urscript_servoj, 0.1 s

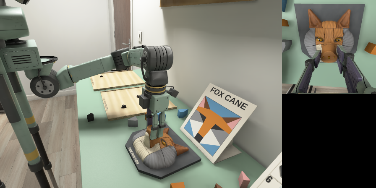R joints 11 103 77 92 -104 -102 81, 495 -447 959, 1 0 -100, -13 -99 0, 41. Torso joints 611. Base. Camera 216 -781 1311, 50 74 -45, 83 -55 2
servoj([0.1979, 1.8033, 1.3408, 1.6117, -1.8114, -1.7887, 1.4093])
rq_move(168)
set_torso([0.611])
set_base([0.000, 0.000, 0.0000])

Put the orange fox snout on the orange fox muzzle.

servoj([0.1974, 1.7997, 1.3427, 1.6138, -1.8086, -1.7866, 1.4090])
rq_move(180)
set_base([0.000, 0.000, 0.0003])
